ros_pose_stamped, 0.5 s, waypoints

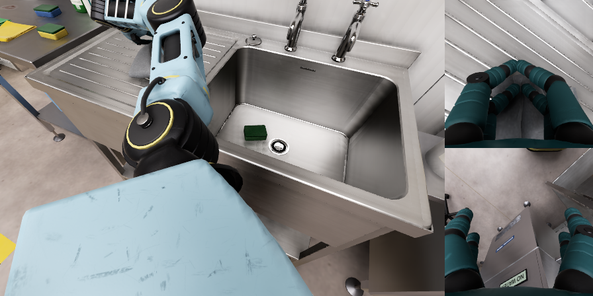R 418 -242 1033, 0 0 -100, 0 100 0, 112, tips 19 -66 131, 19 66 131, -19 66 131, -19 -66 131. L 87 905 948, 44 64 -63, 90 -29 33, 0, tips 19 3 132, 19 -7 133, -19 -5 132, -19 11 133. Camera 77 71 1298, 20 56 -80, 94 -34 0
right_pose: {position: {x: 0.4180, y: -0.2417, z: 1.0332}, orientation: {x: 0.000, y: -1.000, z: 0.001, w: 0.001}}
right_gripper: {position: 0.1117}
right_thumb: {thumb_x: 0.0186, thumb_y: -0.0659, thumb_z: 0.1311}
right_index: {index_x: 0.0186, index_y: 0.0658, index_z: 0.1312}
right_middle: {middle_x: -0.0186, middle_y: 0.0658, middle_z: 0.1312}
right_ring: {ring_x: -0.0186, ring_y: -0.0658, ring_z: 0.1312}
left_pose: {position: {x: 0.0871, y: 0.9050, z: 0.9476}, orientation: {x: -0.689, y: -0.585, z: -0.413, w: 0.112}}
left_gripper: {position: 0.0000}
left_thumb: {thumb_x: 0.0187, thumb_y: 0.0027, thumb_z: 0.1319}
left_index: {index_x: 0.0186, index_y: -0.0071, index_z: 0.1327}
left_middle: {middle_x: -0.0186, middle_y: -0.0054, middle_z: 0.1324}
left_ring: {ring_x: -0.0186, ring_y: 0.0109, ring_z: 0.1327}

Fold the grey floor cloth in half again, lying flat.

right_pose: {position: {x: 0.4179, y: -0.2417, z: 1.0332}, orientation: {x: 0.000, y: -1.000, z: 0.000, w: 0.001}}
right_thumb: {thumb_x: 0.0186, thumb_y: -0.0658, thumb_z: 0.1312}
right_index: {index_x: 0.0186, index_y: 0.0657, index_z: 0.1312}
right_middle: {middle_x: -0.0186, middle_y: 0.0657, middle_z: 0.1312}
right_ring: {ring_x: -0.0186, ring_y: -0.0657, ring_z: 0.1312}
left_pose: {position: {x: 0.0863, y: 0.9056, z: 0.9320}, orientation: {x: -0.685, y: -0.586, z: -0.420, w: 0.107}}
left_thumb: {thumb_x: 0.0187, thumb_y: -0.0147, thumb_z: 0.1223}
left_index: {index_x: 0.0186, index_y: 0.0196, index_z: 0.1169}
left_middle: {middle_x: -0.0186, middle_y: 0.0203, middle_z: 0.1165}
left_ring: {ring_x: -0.0186, ring_y: -0.0167, ring_z: 0.1177}
